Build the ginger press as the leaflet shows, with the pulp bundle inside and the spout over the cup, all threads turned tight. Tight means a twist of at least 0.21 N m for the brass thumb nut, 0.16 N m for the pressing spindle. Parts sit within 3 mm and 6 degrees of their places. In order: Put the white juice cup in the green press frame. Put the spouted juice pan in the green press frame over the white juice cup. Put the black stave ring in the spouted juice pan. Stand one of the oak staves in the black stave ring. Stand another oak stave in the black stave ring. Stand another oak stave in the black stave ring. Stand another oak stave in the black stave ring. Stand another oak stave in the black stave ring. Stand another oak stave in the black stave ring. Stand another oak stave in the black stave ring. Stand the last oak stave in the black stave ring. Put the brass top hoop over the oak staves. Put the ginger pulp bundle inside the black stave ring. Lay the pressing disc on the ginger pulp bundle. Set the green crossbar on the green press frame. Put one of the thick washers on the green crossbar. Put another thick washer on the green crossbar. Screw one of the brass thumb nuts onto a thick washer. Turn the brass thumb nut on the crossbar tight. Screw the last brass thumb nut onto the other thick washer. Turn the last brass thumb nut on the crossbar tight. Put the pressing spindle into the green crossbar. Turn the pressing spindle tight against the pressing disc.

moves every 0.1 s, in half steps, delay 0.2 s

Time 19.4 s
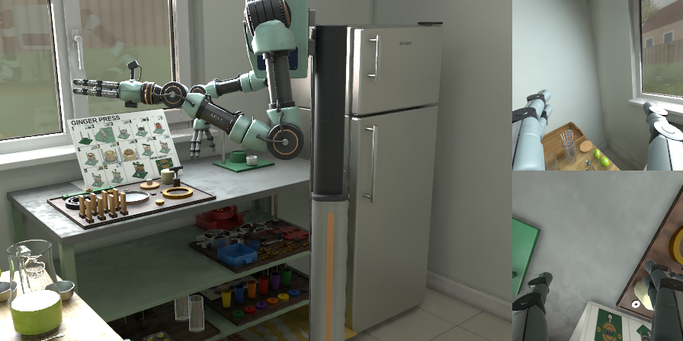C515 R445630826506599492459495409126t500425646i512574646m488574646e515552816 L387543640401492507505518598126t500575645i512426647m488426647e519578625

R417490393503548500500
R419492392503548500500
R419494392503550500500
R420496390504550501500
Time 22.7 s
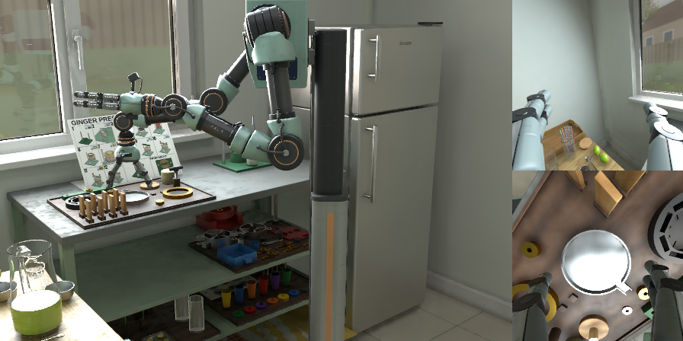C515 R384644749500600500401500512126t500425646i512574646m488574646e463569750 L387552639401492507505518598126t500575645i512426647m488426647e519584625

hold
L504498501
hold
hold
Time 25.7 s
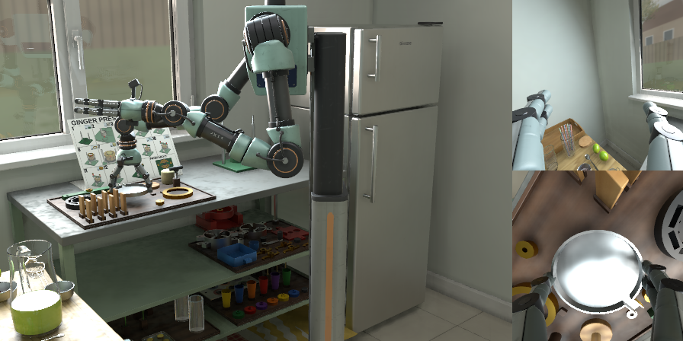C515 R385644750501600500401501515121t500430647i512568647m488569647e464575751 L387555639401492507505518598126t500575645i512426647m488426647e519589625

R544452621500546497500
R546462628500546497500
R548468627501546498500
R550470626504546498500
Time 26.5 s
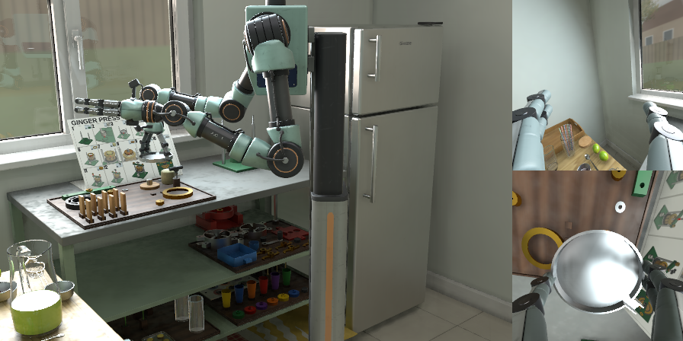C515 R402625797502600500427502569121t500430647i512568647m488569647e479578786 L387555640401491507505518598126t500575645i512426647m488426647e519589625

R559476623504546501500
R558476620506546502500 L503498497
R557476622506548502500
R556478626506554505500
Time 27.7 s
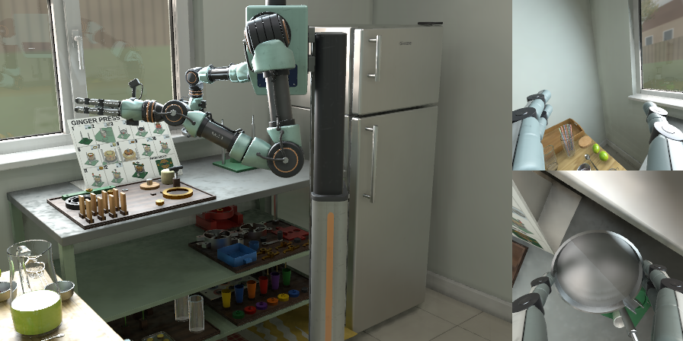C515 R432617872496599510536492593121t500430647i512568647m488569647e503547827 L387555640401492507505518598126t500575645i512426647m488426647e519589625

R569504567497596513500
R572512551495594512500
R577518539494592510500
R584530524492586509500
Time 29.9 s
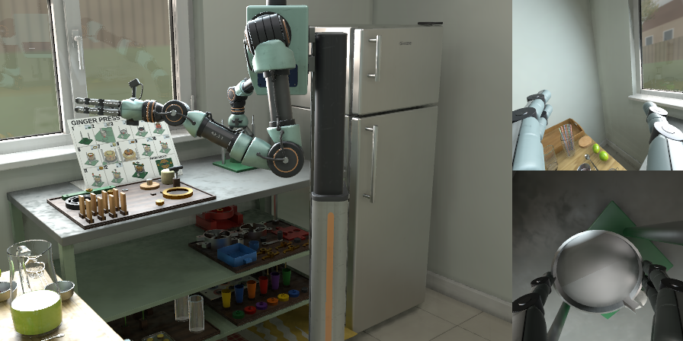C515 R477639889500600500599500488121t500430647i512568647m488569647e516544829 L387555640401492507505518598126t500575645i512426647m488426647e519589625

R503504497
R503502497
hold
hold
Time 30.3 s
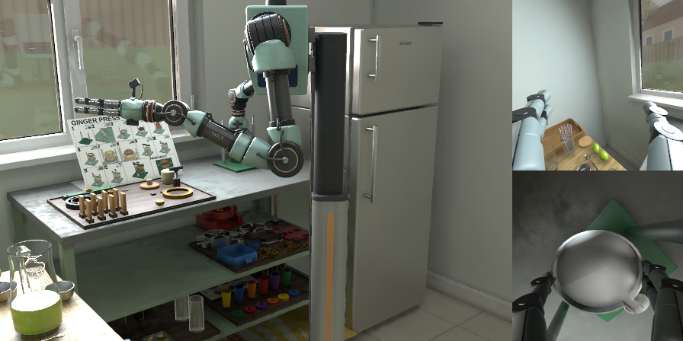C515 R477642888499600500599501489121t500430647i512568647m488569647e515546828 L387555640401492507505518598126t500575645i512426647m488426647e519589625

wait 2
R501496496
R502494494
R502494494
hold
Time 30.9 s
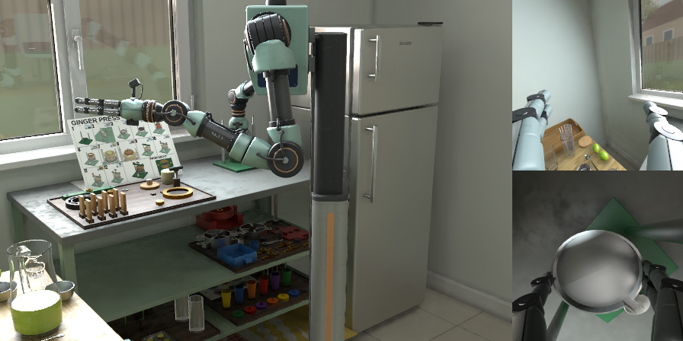C515 R477642888499600500599501489121t500430647i512569647m488569647e515547828 L387555640401492507505518598126t500575645i512426647m488426647e519590625

hold
R502498494t500514503i500488503m500488503
Rt500505501i500495501m500496501
Rt500499500i500501500m500501500
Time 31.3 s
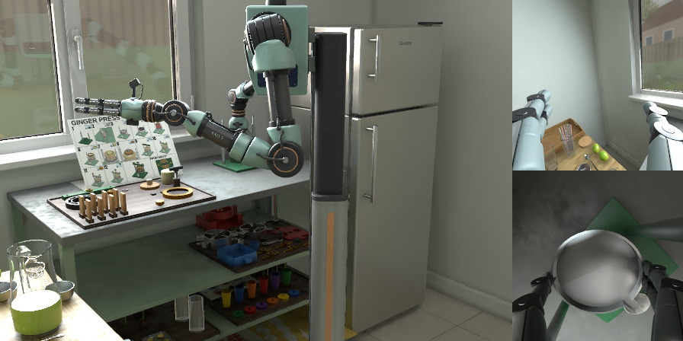C515 R477642888499600500599501489121t500430647i512568647m488569647e516546828 L387555640401492507505518598126t500575645i512426647m488426647e519589625

R501496496t500499500i500502500m500502500
Rt500498500i500503500m500503500
Rt500499501
hold
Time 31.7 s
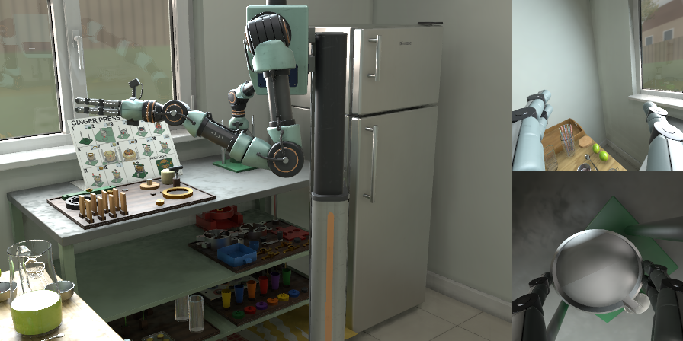C515 R477642888499600500599501489126t500428646i512570647m488570647e516546828 L387555640401491507505518598126t500575645i512426647m488426647e519589625

Ri500501500
R501494498t500499500i500501500m500501500
R503472500i500501500
R503446500t500499499
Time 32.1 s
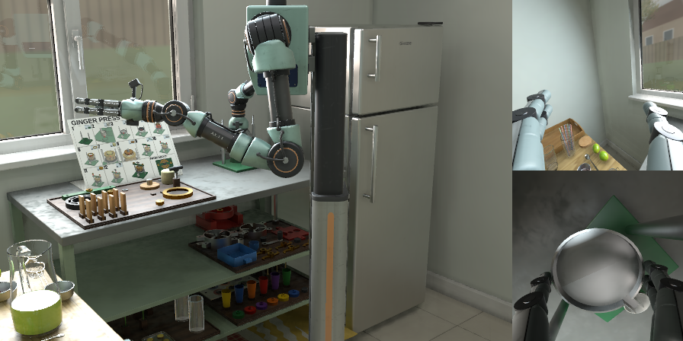C515 R477642888499600500599501489126t500426646i512573647m488573647e515546828 L387555640401492507505518598126t500575645i512426647m488426647e519590625

R504452498
R502478494
hold
hold
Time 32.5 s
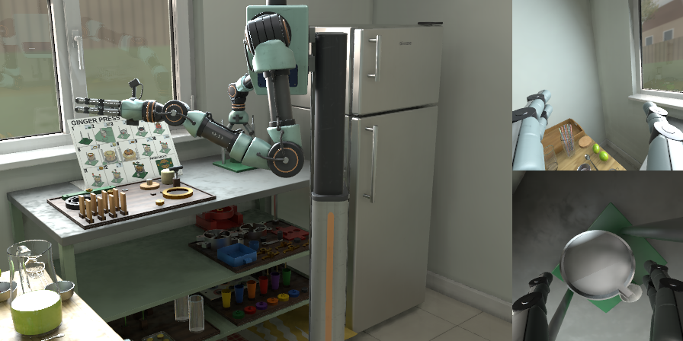C515 R478635888499600500599501488126t500425646i512574647m488574647e519538831 L387555640401491507505518598126t500575645i512426647m488426647e519589625

R485484503498492496500t500503500i500498500m500497500
R466466506498482493500t500505502i500497501m500497501
R441446502499468492500t500502500i500498500m500498500
R426436495502454488500t500505501i500496501m500497501
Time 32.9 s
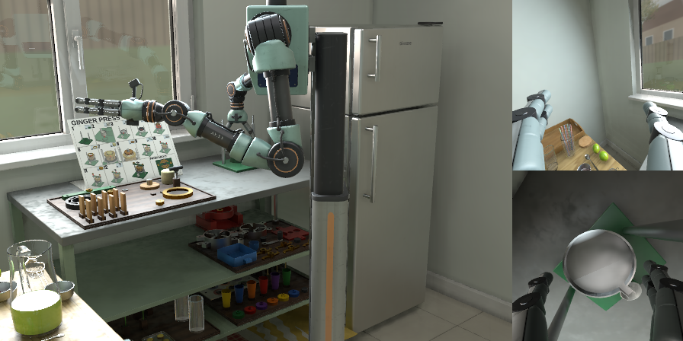C515 R476634888500600500600500490126t500426646i512573647m488573647e518538831 L387555640401491507505518598126t500575645i512426647m488426647e519590625

R414424485503442487500t500499499i500500499m500500499
R410416476505436488500t500505501i500496501m500496501
R415412467508432488500t500497499i500502499m500501499
R422416463509434489500m500502499
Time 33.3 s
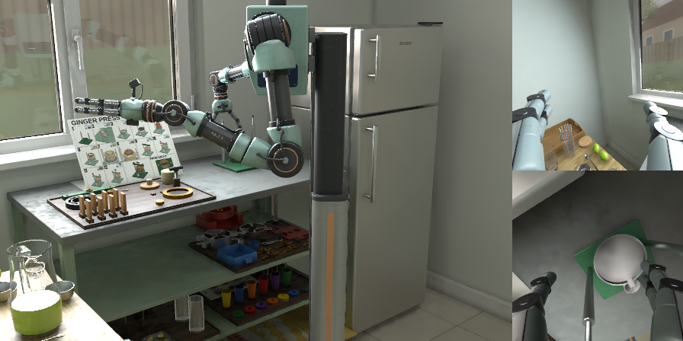C515 R462622888507600501598493520122t500431647i512569647m488570648e509540831 L387555640401492507505518598126t500575645i512426647m488426647e519590625

R440430465508446491500
R456448471505460491500
R477470483502476494500
hold
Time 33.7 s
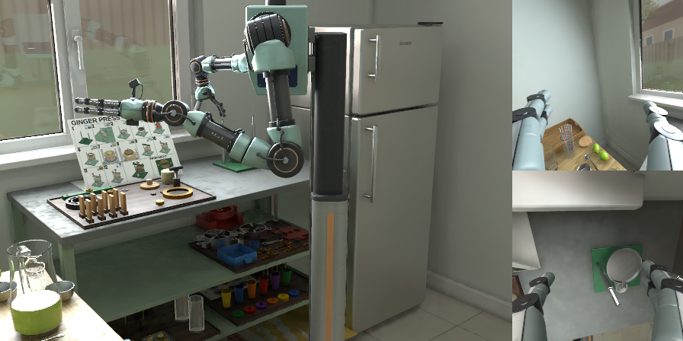C515 R445604881513598512576482563126t500428646i512571647m488571647e504540831 L387555640401492507505518598126t500575645i512426647m488426647e519590625

R503498497
hold
B500500501
B503504508
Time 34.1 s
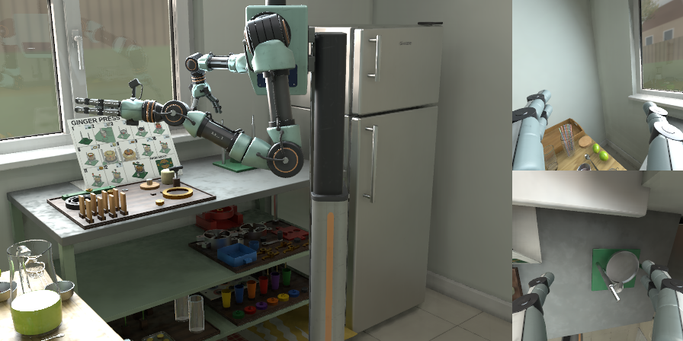C515 R442602880514598514571481568126t500428646i512571646m488571646e502541830 L387555640401492507505518598126t500575645i512426647m488426647e519590625

B508511520
B514520535
B519527550
B522534561
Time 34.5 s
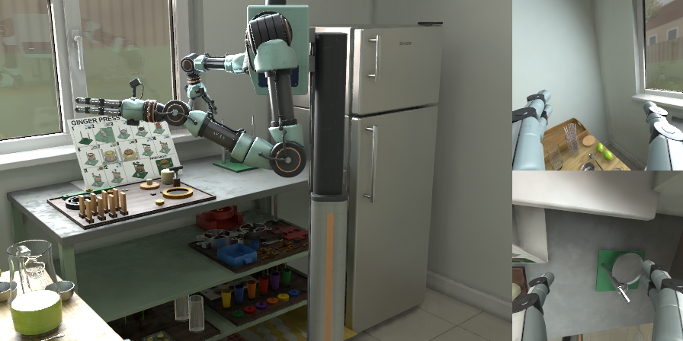C515 R435603875513598514569481570126t500428646i512571646m488571646e498541828 L388555633400491503502518598126t500575645i512426647m488426647e519589623

B525539569
B527543576
B527543578
B527542578
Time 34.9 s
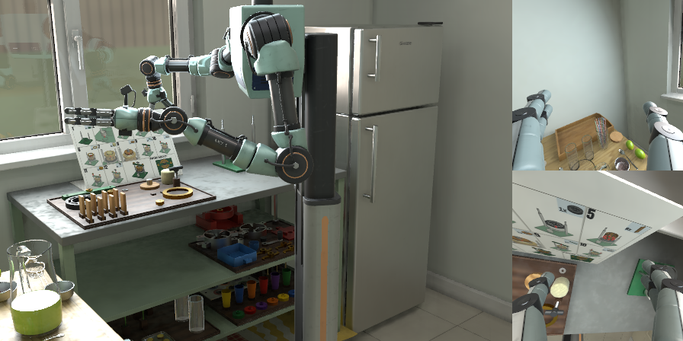C515 R394602841511598516555481581126t500428646i512571646m488571646e468541808 L391556594401492486484518597126t500575645i512426647m488426647e522589609

B525540572
B523535564
B519529553
B515521540
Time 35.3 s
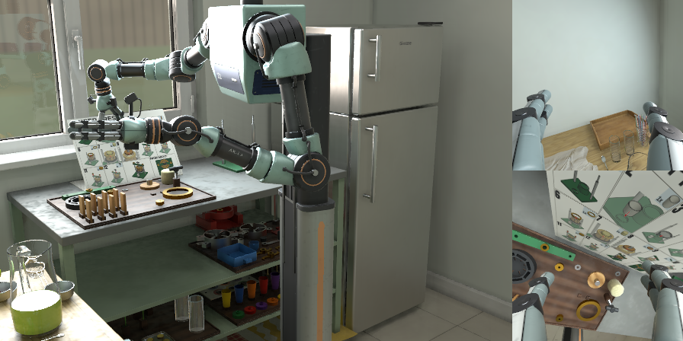C515 R355602792507598518537480591126t500428646i512571646m488571646e434541776 L405556551407492465464518592126t500575645i512426647m488426647e530589594

B509514526
hold
hold
hold
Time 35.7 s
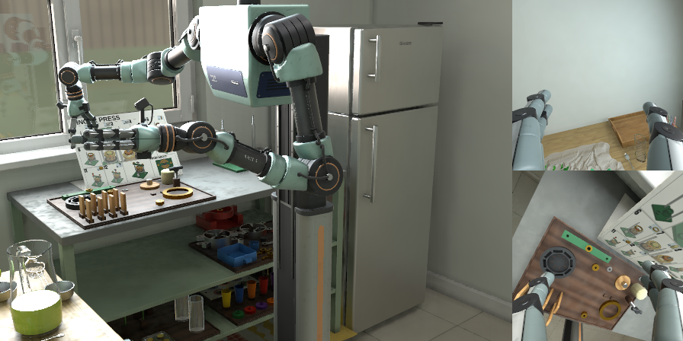C515 R341602767505598519527480594126t500428646i512571646m488571646e418541755 L415556531410492456455517588126t500575645i512426647m488426647e536589586

hold
hold
hold
hold
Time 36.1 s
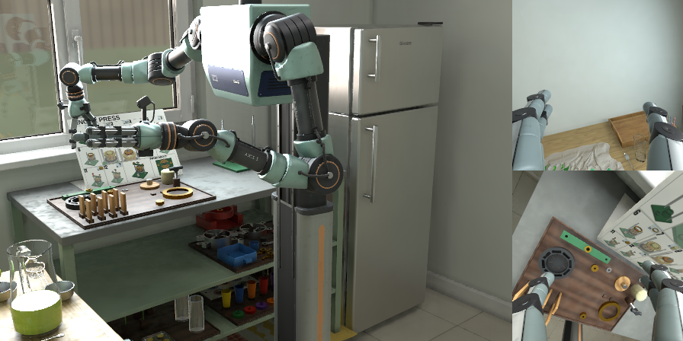C515 R341602768505598518527481594126t500428646i512571646m488571646e418541754 L415555533411491456455518587126t500575645i512426647m488426647e536589586

hold
hold
hold
R503502497
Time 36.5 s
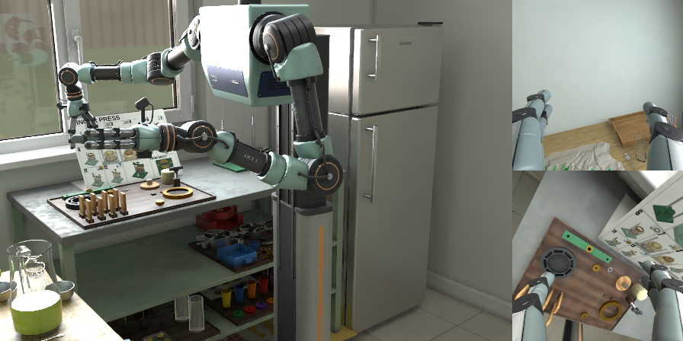C515 R341602766505598519527481594126t500428646i512571646m488571646e418541754 L415555531411492456455518588126t500575645i512426647m488426647e536589586

R504524477497500500500
R506550458492498501500
R508576441487496502500
R507590436486496504500
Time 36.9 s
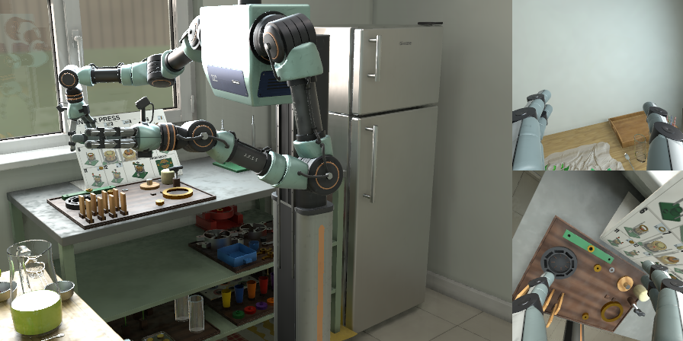C515 R341606764505598517527482595126t500428646i512571646m488571646e418542753 L415555532411492456455518588126t500575645i512426647m488426647e536589586

R510600430486498504500
R510598432486498504500
R511598434488500505500
R509592440488500505500
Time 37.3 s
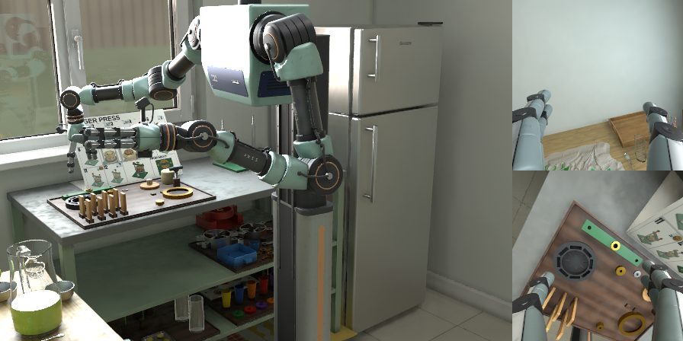C515 R342625751503600508525492596126t500428646i512571646m488571646e419552748 L415555532411491456455518588126t500575645i512426647m488426647e536590586

R509582455492500504500
R506564471495500503500
R505532488
hold
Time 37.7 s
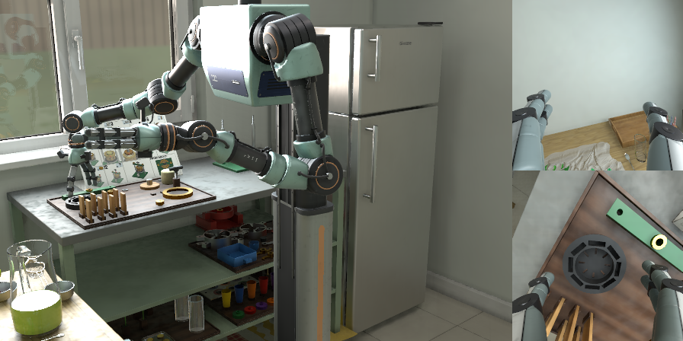C515 R344643740501600500525499597126t500428646i512571646m488571646e420562739 L415555532411492456455518588126t500575645i512426647m488426647e536590586

hold
R503496500
R503500500
R501512498
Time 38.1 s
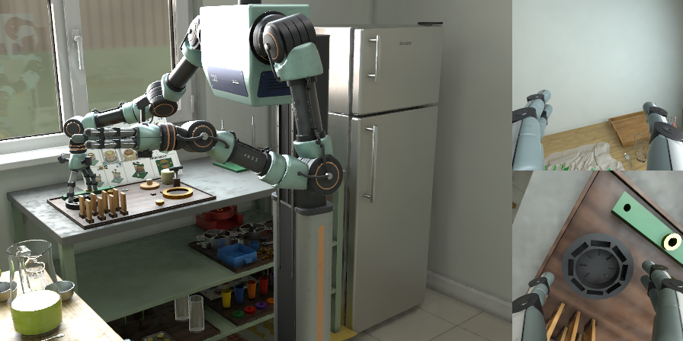C515 R344646739500600500525500597126t500428646i512571646m488571646e420564737 L415555532411491456455518588126t500575645i512426647m488426647e536590586

R501522498
R501524498
R503520500
R503512500
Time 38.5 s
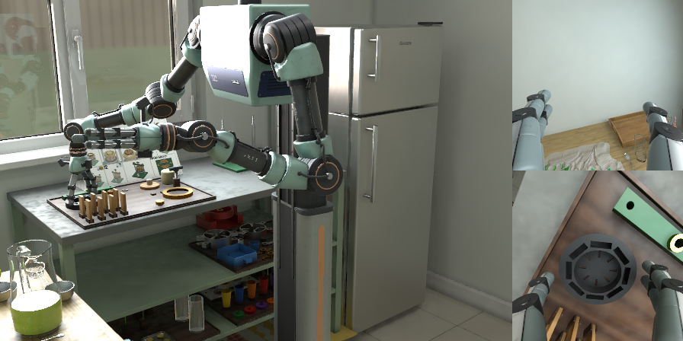C515 R344650739500600500525500597126t500428646i512571646m488571646e419565735 L415555532411492456455518588126t500575645i512426647m488426647e536590586

R503504500
hold
R503498500
Rt500505500i500495500m500495500
Rt500510500i500492500m500492500
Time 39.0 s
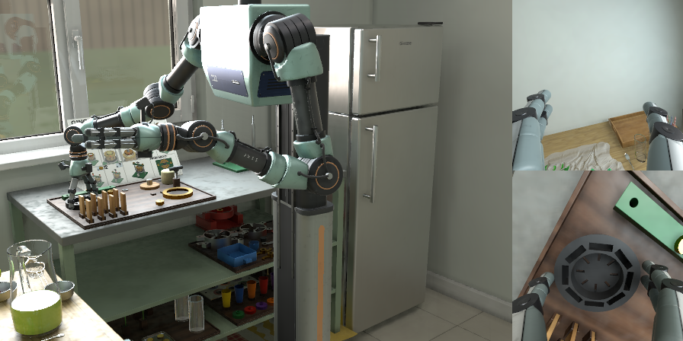C515 R344652739500600500525500597126t500428646i512571646m488571646e418565732 L415555532411491456455518588126t500575645i512426647m488426647e536590586

Rt500506502i500495502m500495502
Rt500513503i500490503m500491503
Rt500521504i500484504m500483504
Rt500523503i500482503m500482503
Rt500522502i500483502m500482502
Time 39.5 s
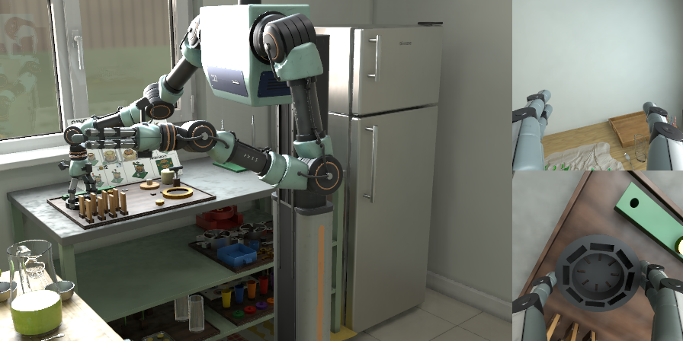C515 R344652739500600500525500597113t500435647i512565648m488565648e418565732 L415555532411492456455518588126t500575645i512426647m488426647e536590586

Rt500522502i500483502
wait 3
R503486500
R506470500
R513446498502504501500
R525430495504506498500
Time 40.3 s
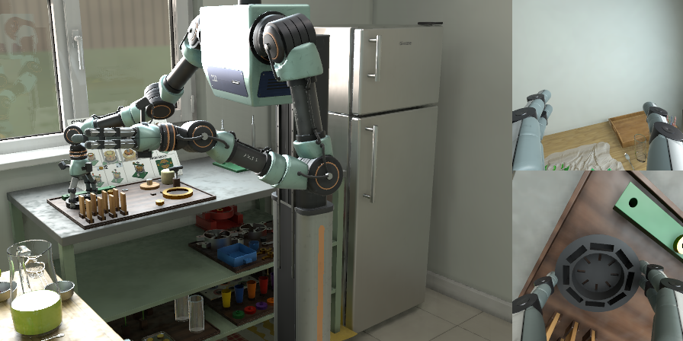C515 R344651739500600500525500597112t500435647i512564648m488565647e418565733 L415555532411492456455518588126t500575645i512426647m488426647e536590586

R546414492508512496500
R564410486510516495500
R576414481514518493500
R578422479515520492500
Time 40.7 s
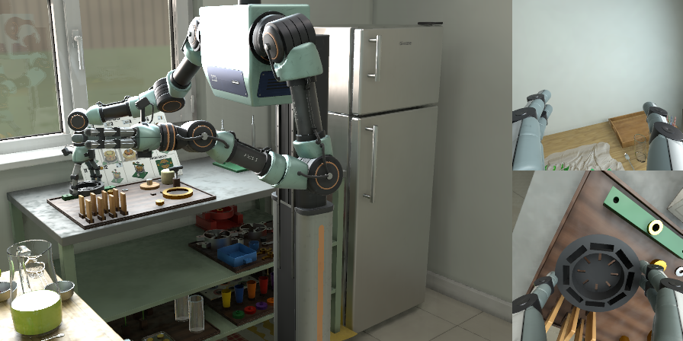C515 R350637738501600504531496595112t500435647i512564648m488565647e425562744 L415555532411491456455518588126t500575645i512426647m488426647e536589586

R571436481515520492500
R556452487512518492500
R533472492507512495500
R515486497
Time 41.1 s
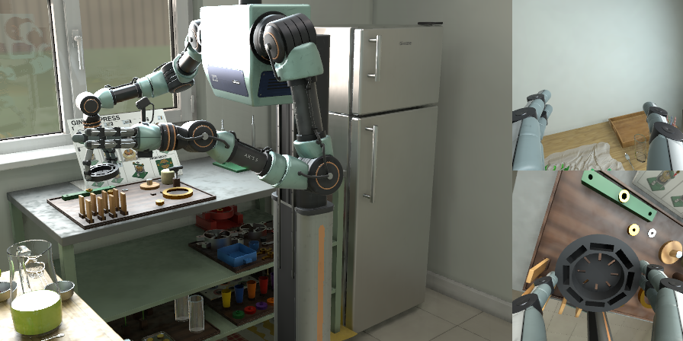C515 R363624735506599513542486590112t500435647i512564648m488565647e431548759 L415555532411491456455518587126t500575645i512426647m488426647e536590586

hold
R503496500
hold
B498498495
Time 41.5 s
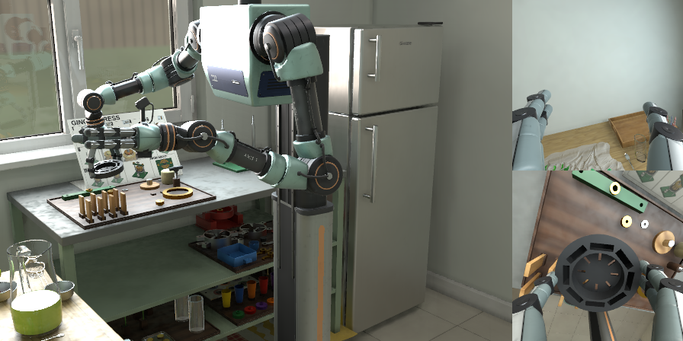C515 R367621735509598516546482587112t500435647i512564648m488565647e430543761 L415555532411492456455518588126t500575645i512426647m488426647e536590586

B494492485
B488486472
B481479459
B476474447
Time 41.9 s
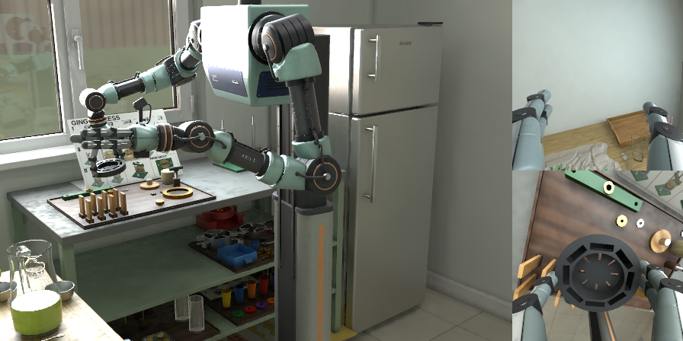C515 R369621737509598516547482586112t500435647i512564648m488565647e433543764 L413556534410492457456518588126t500575645i512426647m488426647e535590587

B471468437
B468466431
B465463424
B463462420
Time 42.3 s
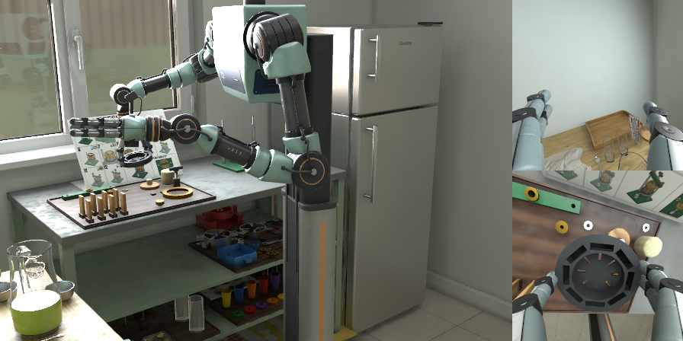C515 R390621775512598514561482577112t500435647i512564648m488565647e453542786 L400555567404491473472518594126t500575645i512426647m488426647e530589596

B463461419
B463461419
B465463423
B467466428
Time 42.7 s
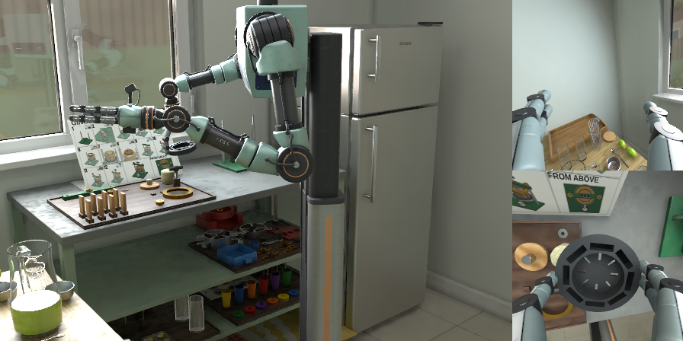C515 R428621819514598511577482561112t500435647i512564648m488565647e491542815 L390555615400492495494518598126t500575645i512426647m488426647e524589614

B471469436
B475473444
B481479456
B485484467
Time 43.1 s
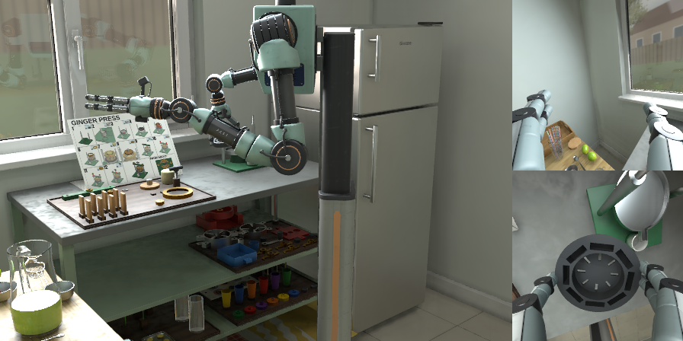C515 R469621850516598507588482545112t500435647i512564648m488565647e532543834 L392555657401491515513518597126t500575645i512426647m488426647e521589630

R497496495501500498500 B492490481
R498496496
hold
hold
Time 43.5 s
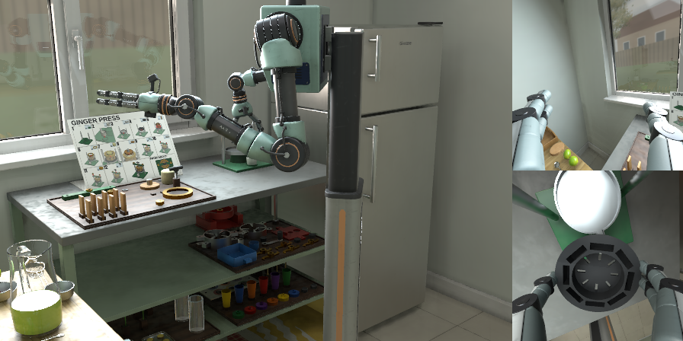C515 R488621860517598506591482538112t500435647i512564648m488565647e552543840 L395555674403491523521518596126t500575645i512426647m488426647e521589637

hold
hold
hold
hold
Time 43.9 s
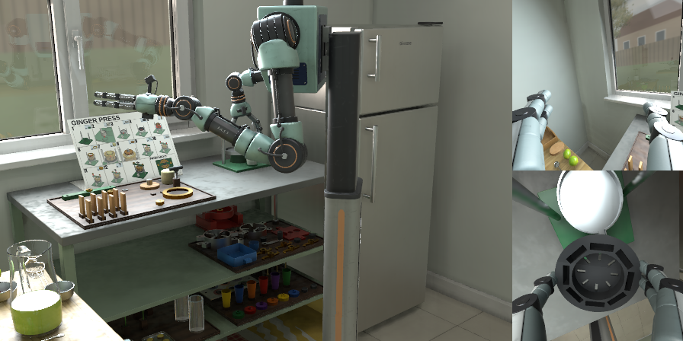C515 R486621859517598507591481538112t500435647i512564648m488565647e552544839 L393556673403492523521518596126t500575645i512426647m488426647e521590638

hold
hold
hold
R506504539502528504500
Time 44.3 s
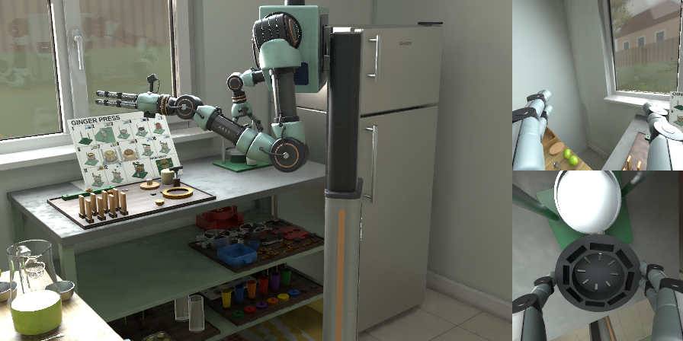C515 R487621860517598506591482538112t500435647i512564648m488565647e552543840 L394555673403491523521518596126t500575645i512426647m488426647e521590638

R510512581502556510500
R503518599501564514500
R487522596500556516500
R467530579499530517500
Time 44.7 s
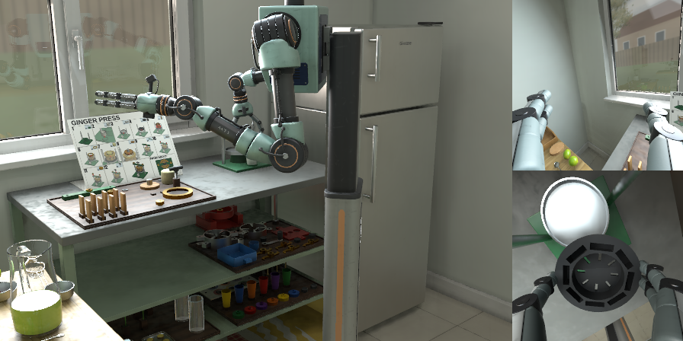C515 R487623870514599503598485514112t500435647i512564648m488565647e551543840 L394555673403491523521518596126t500575645i512426647m488426647e521590638

R451538561500504518500
R454542542500488516500
R468538525502484510500
R485524511
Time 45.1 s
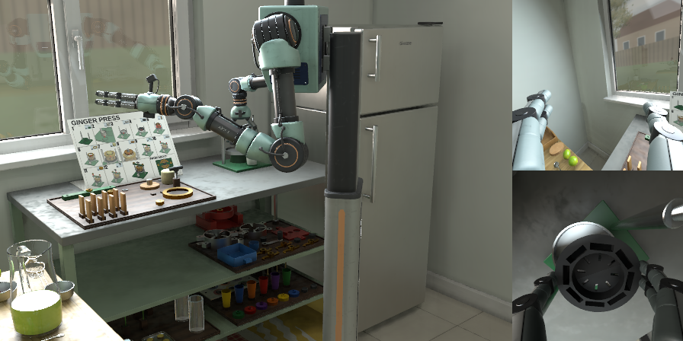C515 R480631886503600499600497498112t500435647i512564648m488565647e540553836 L394555673403492523521518596126t500575645i512426647m488426647e521590638

R497506503503496503500
hold
hold
hold
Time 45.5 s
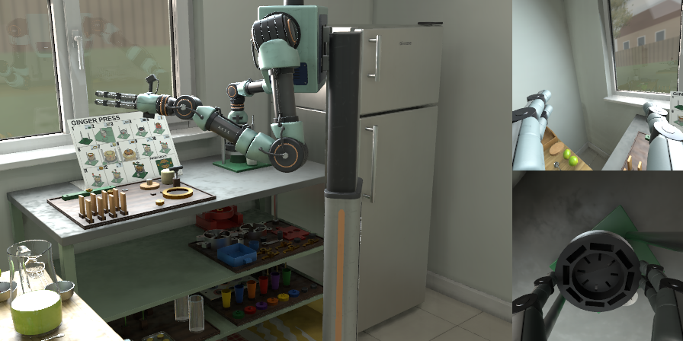C515 R477635888500600500600500503112t500435647i512564648m488565647e532557833 L394555673403492523521518596126t500575645i512426647m488426647e522589638

R501502498
R503506497
R503508497
R503508497
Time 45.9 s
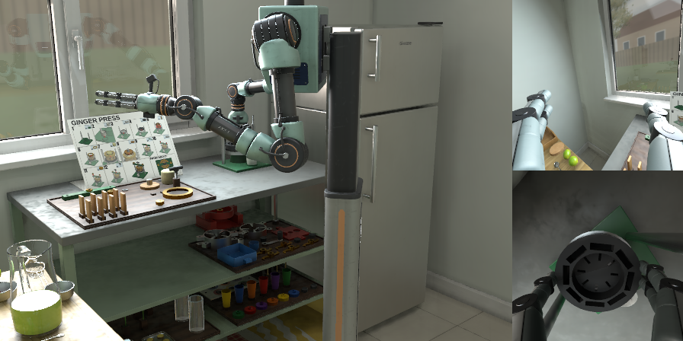C515 R477636888500600500600500503112t500435647i512564648m488565647e532557833 L394555673403492523521518596126t500575645i512426647m488426647e521589638

R503506497
R504504498
R501500498t500512502i500491502m500490502
Rt500501500i500499500m500499500
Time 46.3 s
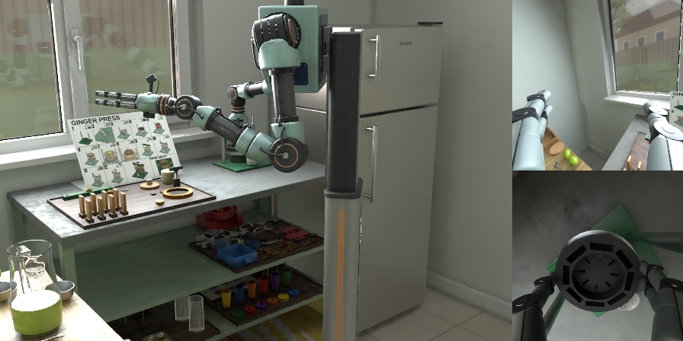C515 R477638888500600500600500504112t500435647i512564648m488565647e531558833 L394555673403491523521518596126t500575645i512426647m488426647e522590638

Rt500499500i500501500m500501500
Rt500498500i500503500m500503500
Rt500498500
hold
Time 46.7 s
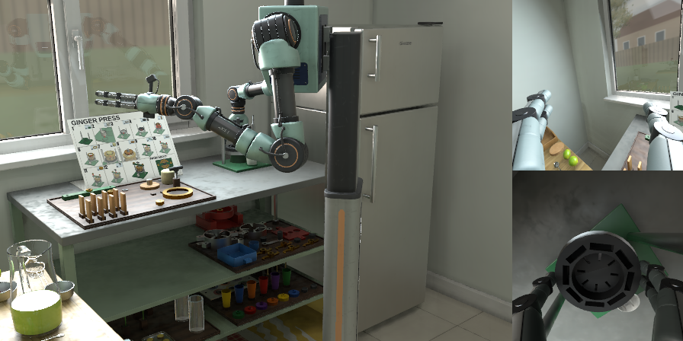C515 R477639888500600500600500504116t500433646i512566647m488566647e530558832 L394555673403492523521518596126t500575645i512426647m488426647e522589638

R503498497t500498500
Rt500498500i500501500m500501500
hold
Ri500502499
Rt500499499
hold
Rm500501500
R503484497t500508500i500493500m500494500
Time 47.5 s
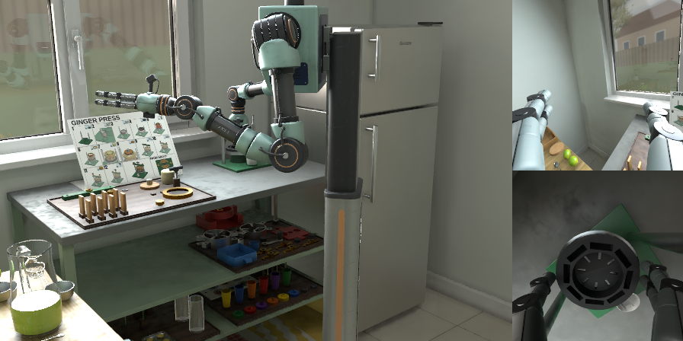C515 R477639888500600500600500504123t500429646i512570647m488569647e530558832 L394555673403492523521518596126t500575645i512426647m488426647e521590638

R503458497t500513500i500488500m500489499
R511436493498506499500i500488500
R525428482494516495500t500508500i500489500m500490500
R539434463488526490500t500505500i500489500m500488500
R548446441482528485500t500504500i500489500m500488500
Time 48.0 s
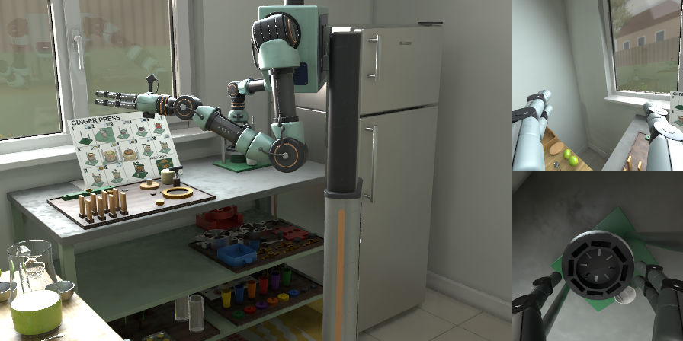C515 R478632888500600500600500502102t500440646i512559647m488560647e535555835 L394555673403491523521518596126t500575645i512426647m488426647e521590638

R542460423479524485500t500505500i500489500m500489500
R525472414479514488500t500507500i500488500m500488500
R500478403479502490500t500508500i500488500m500488500
R473482396480490496500t500509500i500488500m500488500
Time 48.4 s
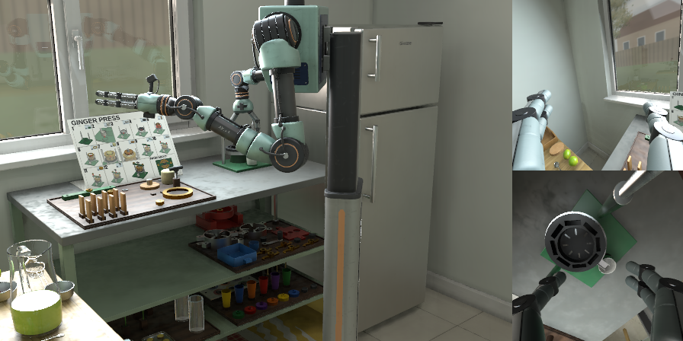C515 R485622880507599491599492487086t500445646i512548647m488548647e546545840 L394555673403491523521518596126t500575645i512426647m488426647e522589638

R459482397483484501500t500509500i500488500m500488500
R460484414486484504500t500509500i500488500m500488500
R472488443490488505500t500510500i500488500m500488500
R486492470t500512500i500487500m500488500
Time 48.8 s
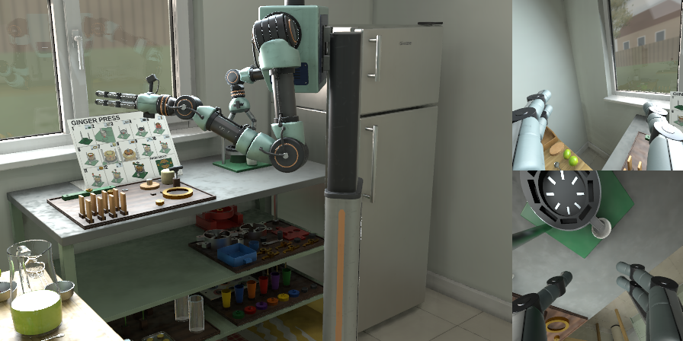C515 R483618860512597478598485489063t500455646i512534647m488535647e547546839 L394555673403491523521518596126t500575645i512426647m488426647e521590638

R499496492t500512500i500494500m500495500
Rt500513500i500494500m500494500
Rt500513500m500496500
Rt500503499i500496499m500496499
